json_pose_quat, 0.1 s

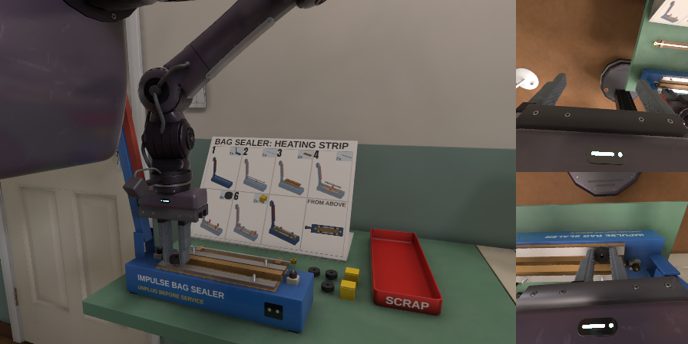R 334 -25 88, 0 0 -100, -5 100 0, 23. L 494 289 346, 0 0 -100, 0 -100 0, 110. Base. Camera -130 -349 341, 92 33 -18, 34 -94 0
{"right": {"position": [0.334, -0.025, 0.088], "rotation": [0.002, -0.024, 1.000, -0.002], "gripper": 0.023}, "left": {"position": [0.494, 0.289, 0.346], "rotation": [0.000, 1.000, 0.000, -0.001], "gripper": 0.110}, "base": [0.000, 0.000, 0.000]}

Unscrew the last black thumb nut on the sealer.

{"right": {"position": [0.334, -0.024, 0.087], "rotation": [0.002, -0.210, 0.978, -0.002], "gripper": 0.019}}
